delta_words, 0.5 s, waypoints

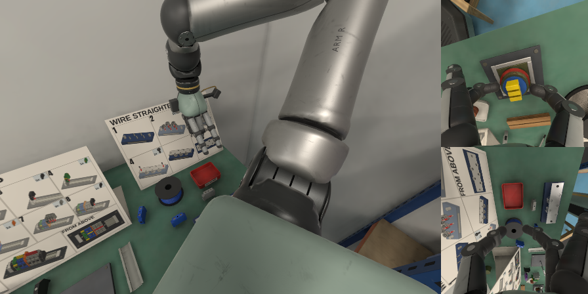R -82 326 410, 1 100 0, 59 0 -80, 26, tips 0 -23 145, 23 102 129, 0 21 147, -23 102 129. L -669 557 -232, 2 100 3, -96 3 -27, 47, tips 0 34 130, 23 -92 138, 0 -31 131, -23 -82 143. Base. Head -63 43. Camera 589, 0 69 73, 100 0 0

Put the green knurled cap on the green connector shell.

R right 0 tipaway 0 close 1t500500500i500500500m500501500r500500500 L right 0 open 19t500509511i500493494m500490512r500481487 B500500500
